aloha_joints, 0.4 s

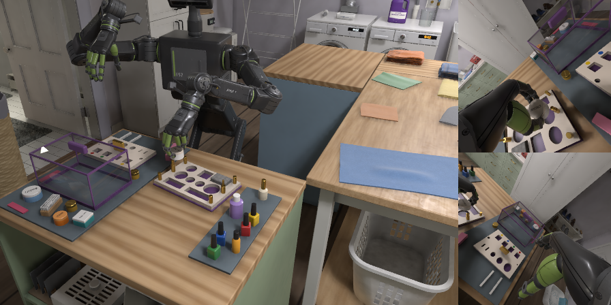R joints 96 31 -52 105 68 -115 60, 474 -132 286, 0 0 -100, 100 0 0, 96, tips 15 -12 123, 21 106 124, 4 106 125, -13 107 122, -28 104 102. L joints 75 36 -57 85 60 -80 24, 610 182 110, -1 0 -100, -96 28 1, 37, tips 14 -22 124, 24 -73 125, 6 -73 125, -10 -42 56, -22 -41 51. Torso joints 356. Base. Camera 1535 667 698, -82 -27 -50, -32 95 1
[1.317, 0.636, -0.988, 1.492, 1.039, -1.389, 0.427, 0.38, 0.014, -0.022, 0.124, 0.024, -0.073, 0.125, 0.006, -0.073, 0.125, -0.010, -0.042, 0.056, -0.022, -0.041, 0.051, 1.682, 0.542, -0.902, 1.825, 1.186, -2.012, 1.041, 1.00, 0.015, -0.012, 0.123, 0.021, 0.106, 0.124, 0.004, 0.106, 0.125, -0.013, 0.107, 0.122, -0.028, 0.104, 0.102, 0.356, 0.000, 0.000, 0.000]

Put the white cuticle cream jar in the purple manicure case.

[1.217, 0.671, -0.992, 1.490, 1.000, -1.283, 0.400, 0.23, 0.016, -0.040, 0.120, 0.022, -0.063, 0.123, 0.006, -0.064, 0.122, -0.010, -0.041, 0.057, -0.021, -0.041, 0.051, 1.683, 0.541, -0.902, 1.825, 1.187, -2.013, 1.042, 1.00, 0.015, -0.012, 0.123, 0.021, 0.106, 0.124, 0.004, 0.106, 0.125, -0.013, 0.107, 0.122, -0.028, 0.104, 0.102, 0.356, 0.000, 0.000, 0.000]
